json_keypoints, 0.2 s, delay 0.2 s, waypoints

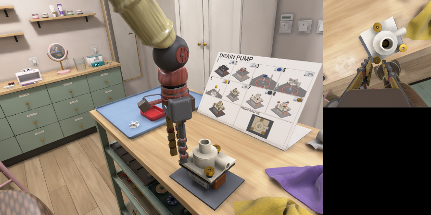R 523 -22 100, 1 0 -100, -38 -92 0, 32. Camera 209 -385 466, 54 73 -42, 77 -63 -11
{"arm": {"points": [521.2, -21.5, 220.4, 532.6, 2.2, 100.5, 512.7, -45.5, 100.3]}}

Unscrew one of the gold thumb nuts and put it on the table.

{"arm": {"points": [528.5, -16.4, 220.9, 548.0, -12.6, 101.1, 511.0, -19.8, 100.8]}}
